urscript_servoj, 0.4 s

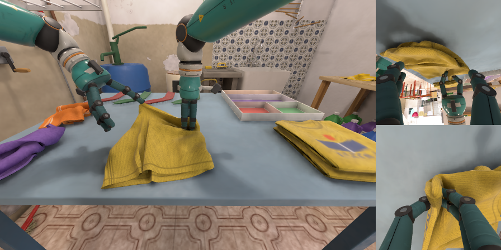R joints 99 17 -101 47 -69 69 46, 569 -1 48, 2 3 -100, -100 0 -2, 3, tips 0 -14 147, 12 7 149, -12 6 147. L joints 82 55 -84 62 -42 68 -9, 557 176 102, -8 -64 -77, 95 -27 13, 126, tips 0 70 148, 12 -74 147, -12 -74 147. Torso joints 484. Base. Head 0 29. Camera 199 0 247, 88 0 -48, 0 -100 0
servoj([1.7289, 0.2997, -1.7601, 0.8227, -1.2000, 1.1971, 0.8011]) # right
rq_move(248) # right
set_thumb([0.000, -0.014, 0.147]) # right
set_index([0.012, 0.007, 0.149]) # right
set_middle([-0.012, 0.006, 0.147]) # right
servoj([1.4398, 0.9514, -1.4593, 1.0738, -0.7290, 1.1884, -0.1555]) # left
rq_move(0) # left
set_thumb([0.000, 0.070, 0.148]) # left
set_index([0.012, -0.074, 0.147]) # left
set_middle([-0.012, -0.074, 0.147]) # left
set_torso([0.484])
set_base([0.000, 0.000, 0.0000])
set_head([-0.0011, 0.4993])

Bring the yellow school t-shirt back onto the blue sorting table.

servoj([1.7202, 0.3069, -1.7700, 0.8271, -1.2057, 1.2051, 0.8022]) # right
rq_move(255) # right
set_thumb([0.000, 0.003, 0.139]) # right
set_index([0.012, -0.008, 0.141]) # right
set_middle([-0.012, -0.005, 0.142]) # right
servoj([1.4397, 0.9934, -1.4516, 1.0873, -0.7305, 1.1632, -0.1392]) # left
set_thumb([0.000, 0.082, 0.142]) # left
set_index([0.012, -0.075, 0.147]) # left
